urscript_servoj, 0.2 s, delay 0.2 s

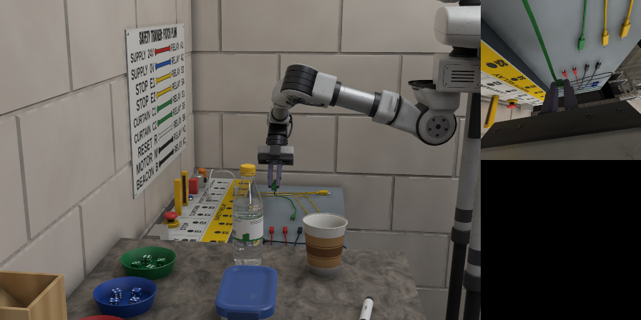R joints -14 109 116 99 -101 -100 7, 682 -114 111, -6 61 -79, -99 -10 -1, 12. Torso joints 682. Base. Camera 363 1634 641, 23 -94 -25, -97 -24 0
servoj([-0.2520, 1.8955, 2.0246, 1.7231, -1.7638, -1.7529, 0.1283])
rq_move(227)
set_torso([0.682])
set_base([0.000, 0.000, 0.0000])

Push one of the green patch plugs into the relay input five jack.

servoj([-0.5179, 1.9057, 1.7876, 1.6964, -1.8627, -1.5483, 0.0765])
rq_move(255)
set_torso([0.681])
set_base([0.000, 0.000, -0.0001])
